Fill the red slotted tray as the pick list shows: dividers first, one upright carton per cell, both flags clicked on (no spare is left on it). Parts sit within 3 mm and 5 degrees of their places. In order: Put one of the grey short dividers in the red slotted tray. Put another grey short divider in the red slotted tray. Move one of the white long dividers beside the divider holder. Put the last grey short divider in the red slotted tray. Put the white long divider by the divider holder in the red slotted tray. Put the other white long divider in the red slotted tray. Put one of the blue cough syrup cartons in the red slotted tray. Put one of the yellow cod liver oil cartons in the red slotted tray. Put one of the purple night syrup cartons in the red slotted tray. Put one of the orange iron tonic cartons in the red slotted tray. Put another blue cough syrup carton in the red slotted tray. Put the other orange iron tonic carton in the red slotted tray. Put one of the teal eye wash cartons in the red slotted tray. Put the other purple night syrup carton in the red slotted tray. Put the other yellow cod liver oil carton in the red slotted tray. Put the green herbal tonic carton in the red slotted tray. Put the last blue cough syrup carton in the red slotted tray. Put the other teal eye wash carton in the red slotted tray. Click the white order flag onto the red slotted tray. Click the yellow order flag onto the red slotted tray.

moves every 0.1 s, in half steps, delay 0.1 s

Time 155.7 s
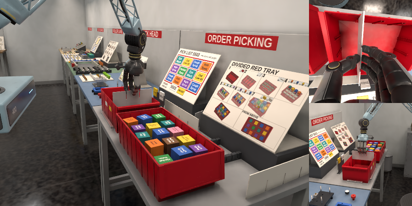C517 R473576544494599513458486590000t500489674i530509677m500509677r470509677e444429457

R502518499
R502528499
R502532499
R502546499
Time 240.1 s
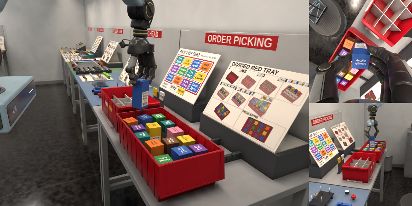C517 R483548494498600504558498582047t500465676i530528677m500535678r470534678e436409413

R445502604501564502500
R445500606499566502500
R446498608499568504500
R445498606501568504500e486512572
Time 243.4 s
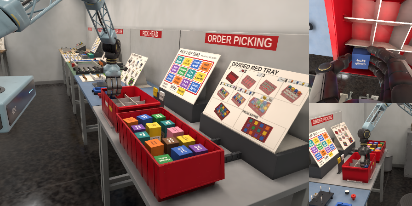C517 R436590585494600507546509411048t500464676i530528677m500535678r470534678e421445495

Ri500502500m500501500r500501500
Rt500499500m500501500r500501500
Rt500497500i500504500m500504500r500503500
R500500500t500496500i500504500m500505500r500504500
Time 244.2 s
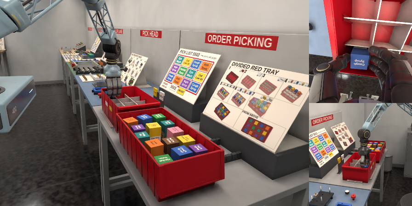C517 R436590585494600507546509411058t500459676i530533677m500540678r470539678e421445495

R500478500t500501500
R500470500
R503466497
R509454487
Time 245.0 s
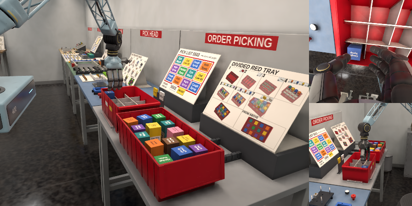C517 R441577577495600507545508411056t500459676i530537678m500539678r470539678e421433484

R561498388498504499500i500502500e527462439
R563500386498504499500e529466438
R565500386496504499500e526470441
R563500388496504499500e522472444
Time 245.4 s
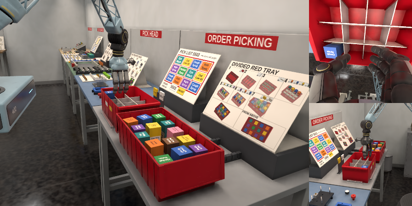C517 R452576557496600506542507410057t500459676i530539678m500539678r470539678e425427474

R561498388496504499500e521474445
R561498388496504499500e519476445
R561498388496504499500e519478445
R562498390495504497500e519480445
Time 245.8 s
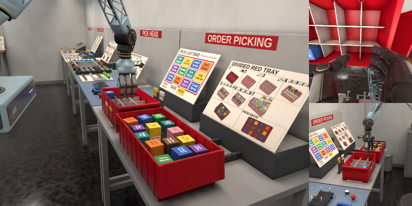C517 R466576532497600504539504408057t500459676i530539678m500539678r470539678e431420460

R562498390495504497500
R561500388496504499500
R563500388498506499500
R563502388498506499500
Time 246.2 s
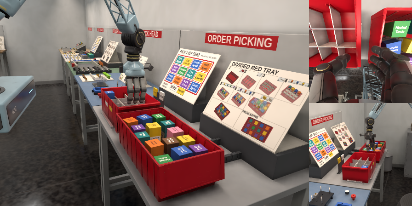C517 R477576512498600501537502407057t500459676i530539678m500539678r470539678e433418452

R561502388496504499500
R563500388495504497500
R565502387497504497500e521496447
R560512391497504497500e528502451
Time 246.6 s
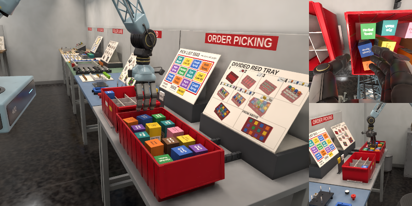C517 R489576490499600500534500406057t500459676i530539678m500539678r470539678e437416442

R552526401498504499500
R534536435496504499500
R517538469
R504526491
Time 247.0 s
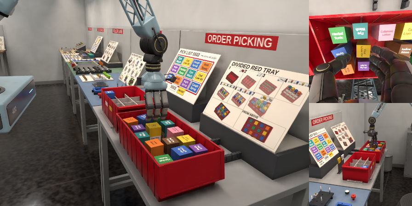C517 R500580471500600498532498405057t500459676i530539678m500539678r470539678e443417433

hold
hold
hold
hold
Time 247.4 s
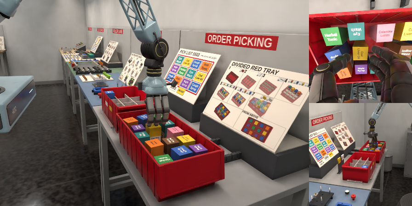C517 R500584469501600497531497405057t500459676i530539678m500539678r470539678e445419435

R502514501500496500500t500501500i500499500
R502526501500492500500
R504534501
R504532501
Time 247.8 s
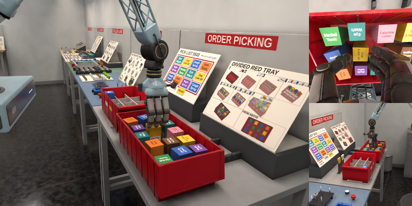C517 R501587470501600497534497406057t500459676i530538678m500539678r470539678e448422436

R502528499
R499524498
R499514498
hold
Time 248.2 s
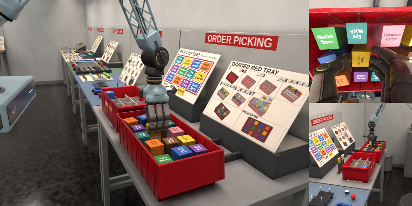C517 R501593469501600497534497406056t500459676i530538678m500539678r470539678e451425438

R498500501
Rt500502500i500499500m500498500r500498500
Rt500505500i500495500m500495500r500495500
Rt500505500
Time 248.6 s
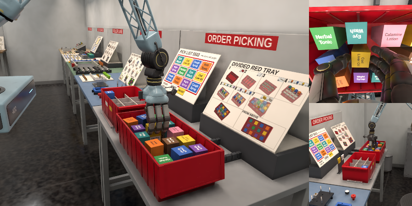C517 R501593470501600497534497406055t500460676i530538678m500538678r470538678e451425438

Rt500505500m500495500r500495500
Rt500504499i500499500m500498500r500498500
Rt500513497i500495499m500494499r500494499
R500498500t500521493i500491497m500489497r500490497
R500486500t500520494i500491498
R500468500i500490498m500488497r500489497
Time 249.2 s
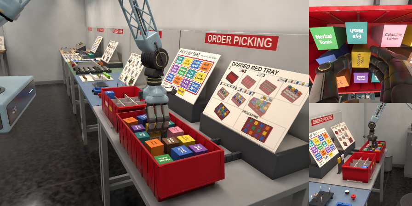C517 R501593470501600497535497406047t500465676i530533678m500535678r470534678e450424438

R500440500t500517496i500491499r500490498
R501418502t500516496i500492499m500489498e456456468
R498402501e447450462
R498396499t500515496i500493498m500490498r500491498e442450462
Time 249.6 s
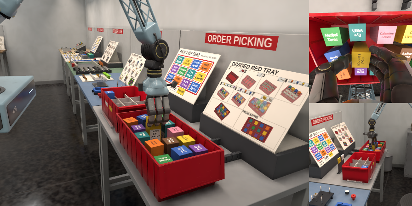C517 R501582470501600498535497406046t500465675i530533678m500534678r470534678e445419434

R498398501m500491498
R500406500t500514496r500492498
R500430500t500514497i500494499r500492499
R500452500
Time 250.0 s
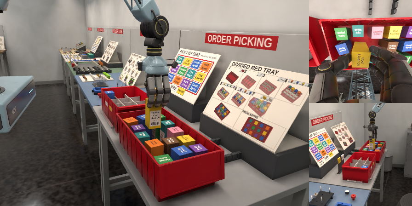C517 R500562470501600498534497406046t500465675i530533678m500534678r470534678e433409428

R500478500
R500490500
Rt500513497
Ri500495499m500492499r500493499
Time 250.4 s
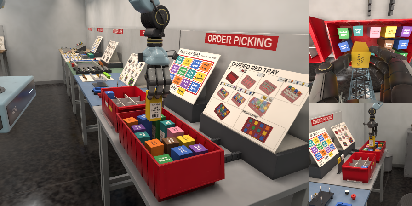C517 R500556470501600497535497406047t500465676i530533678m500534678r470534678e429407426

R500500500t500512497
R498492507500492500500
R494476516500478500500
R484466540502462499500t500511497m500493498r500494498
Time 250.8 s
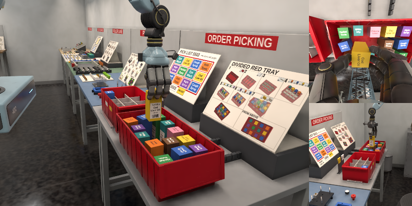C517 R500556470501600497536497407047t500465676i530533678m500535678r470534678e429407426

R473474569502446499500i500496499
R466486590500436500500
R464496599500432500500
R462500599501434502500t500512497i500495499m500492498r500493499
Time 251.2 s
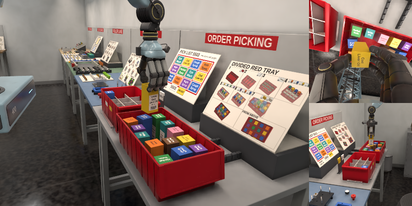C517 R496551482502600498565497424047t500465676i530533678m500535678r470534678e427406427

R464500599501434502500t500513497e523516523
R465498600500434500500i500494499e523518523
R464496599502434499500
R462498597502434499500
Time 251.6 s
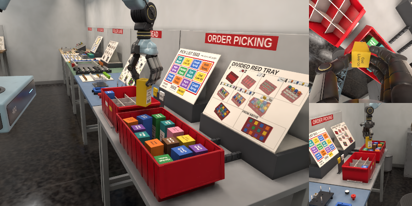C517 R488551505502600499595497467047t500465676i530533678m500535678r470534678e431410434

R466500596502434499500
R466510596500434500500
R467518596500434500500
R474540579500440500500
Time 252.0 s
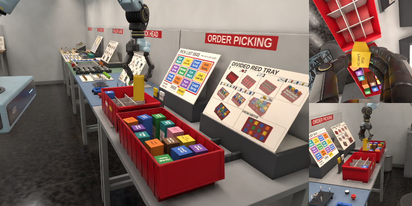C517 R481552524503600500599497514047t500465676i530533678m500535678r470534678e437416442

R485568552501452498500e545546538
R493592527502468499500
R500604508
R502606501502496499500
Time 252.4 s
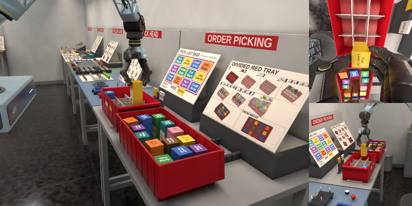C517 R478563534503600500591497542047t500465676i530533678m500535678r470534678e444423448

R501604498t500512497i500495499
R498590494
R500568494
R501540496e514522513
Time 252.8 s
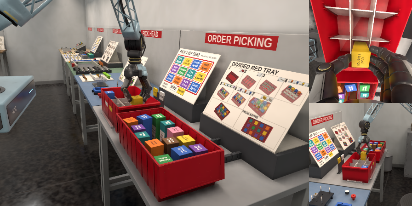C517 R478586534503600501590497544047t500465676i530533678m500535678r470534678e451434457

R501516498
hold
hold
hold
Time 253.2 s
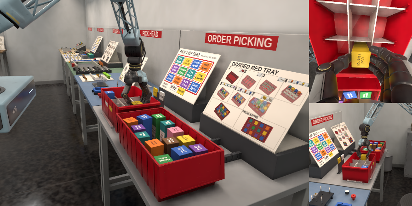C517 R478590534503600501590497543047t500465676i530533678m500535678r470534678e452436458

R498506499
R498514499
R498518501
R501514502t500509498i500496499m500494499r500495499
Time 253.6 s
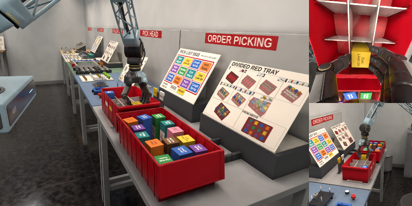C517 R477591534503600501590497543047t500465676i530533678m500535678r470534678e452437459

R500508500t500503500i500499500m500498500r500498500
Rt500499500i500501500m500501500r500501500
hold
Rt500499500i500501500m500501500r500501500
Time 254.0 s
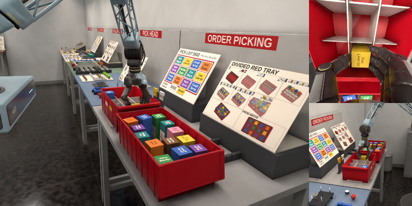C517 R478593534503600501590497543049t500463676i530534678m500536678r470535678e452437459

Rt500499500i500501500m500501500r500501500
Rt500497500i500503500m500503500r500503500
Rt500496500i500505500m500504500r500505500
Rr500503500
Rm500501500
R500496500i500501500
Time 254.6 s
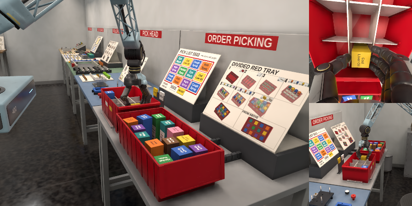C517 R478593534503600501590497543057t500460676i530538678m500540678r470539678e452437459

R500484500
R500470500
R500454500
R501446496t500501500i500499500m500498500r500499500
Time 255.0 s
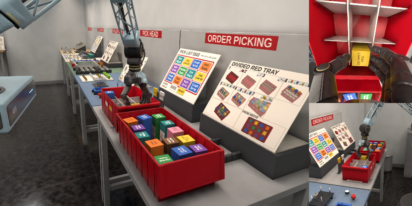C517 R477589534503600501590496543058t500459676i530539678m500540678r470539678e451434457

R504444468497500505500
R505450434495502512500t500502500r500498500
R514466403493502514500t500503500i500499500e518476421
R517484386493502514500t500506499i500497500m500497499r500497499e523482415
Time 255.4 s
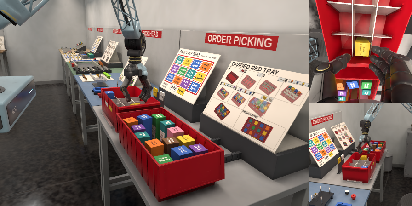C517 R478579526499600499591501542055t500460676i530538678m500538678r470538678e450428446

R519496377493502514500t500501500i500499500m500499500r500499500
R517500376494504516500i500499500m500499500r500499500
R517502377494504516500
R518502379493502514500
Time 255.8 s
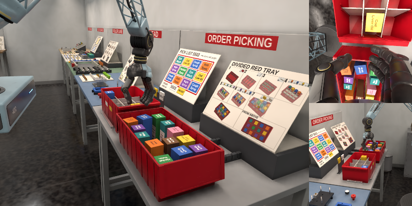C517 R481577505491600496591509541051t500463676i530537678m500537678r470537678e453426434

R520500379491502515500e516496427
R518498379491502515500
R519502383493502514500
R515510394493502512500
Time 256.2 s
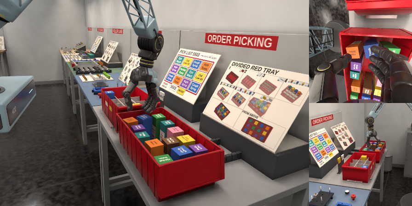C517 R484577480482598492590520539052t500462676i530537678m500537678r470536678e456424419

R509520425494502510500
R505526457496502507500
R502520483
hold
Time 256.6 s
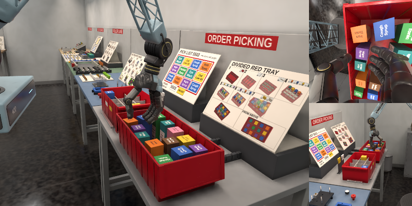C517 R486581464475596490589527537052t500462676i530537678m500537678r470536678e458426412

hold
hold
hold
R499514498
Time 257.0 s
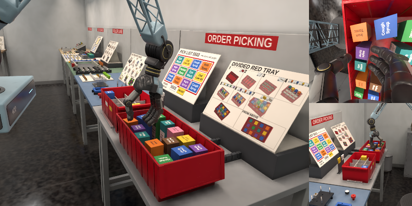C517 R486582463474596489589528537052t500462676i530537678m500537678r470536678e459426412

R501530498
R501540498
R502538499e524526504
R499530498
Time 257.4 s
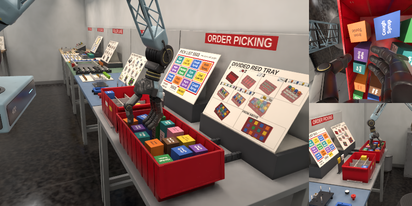C517 R487587463474596489589528537052t500462676i530537678m500537678r470536678e462429413

R499524498500500500500
R500518500
R501516502
R507510502
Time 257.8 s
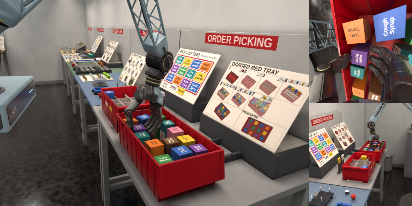C517 R487592463474596489589528537053t500461676i530537678m500537678r470536678e465433413

R511502503
R514496505
R512494507
R514496507
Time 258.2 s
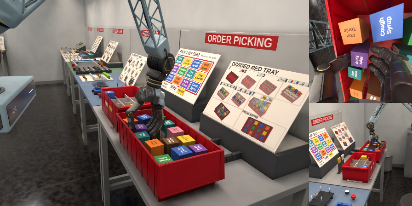C517 R488593464474596489589528537053t500461676i530537678m500537678r470536678e466434414

R512496505t500502500i500498500m500498500r500498500
Ri500499500m500499500r500499500
R498498501t500507498i500497499m500497499r500496499
Rt500513497i500494499m500494499r500494499
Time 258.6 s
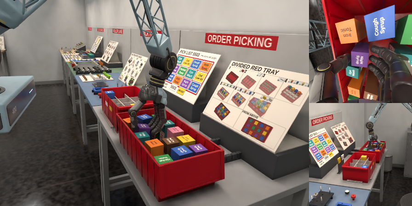C517 R491592465474596489589528537051t500462676i530536678m500536678r470535678e467435414

Rt500519495i500490498m500490498r500490498
Rt500523493i500488498m500486497r500488497
Rt500520493r500488497
R500496500t500520494i500489498m500484497r500487497
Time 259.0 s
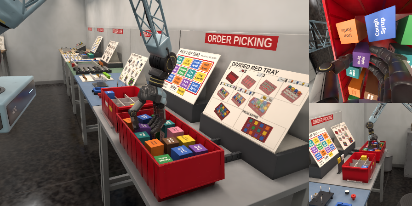C517 R490592465474596489589528537043t500469675i530532677m500535678r470532677e466434414

R500484500t500518494i500490498m500485497
R500466500t500517495i500491498m500486497r500489498
R499440498t500516495i500493498m500487497r500490498
R499420496t500515496r500491498
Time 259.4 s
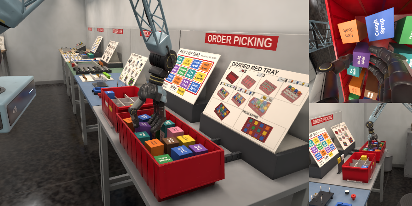C517 R490588465474596489589528537042t500469675i530531677m500534678r470532678e463431413

R499402496t500514496m500488497e450448476
R498396499t500513497i500494499m500488498r500492498e448450475
R498398501m500489498
R498406501t500513497i500495499
